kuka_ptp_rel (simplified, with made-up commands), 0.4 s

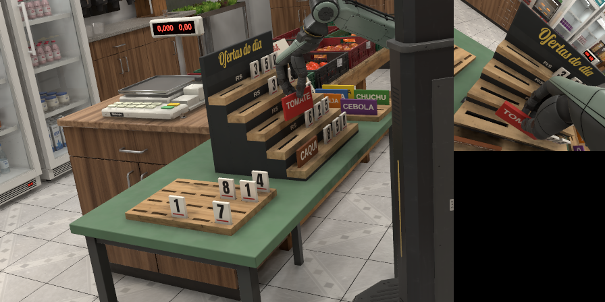R joints -96 -15 133 -30 -99 47, 132 325 989, -1 -7 -100, 77 63 -5, 3, tips 19 46 148, 31 67 150, 8 68 149, -13 52 68. Torso joints 787. Base. Camera -1482 641 1391, 95 -6 -32, -10 -99 -13

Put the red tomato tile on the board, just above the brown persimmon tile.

PTP_REL {A1 -4.05, A2 0.08, A3 -5.89, A4 1.25, A5 9.38, A6 -0.67}
GRIP(0.0)
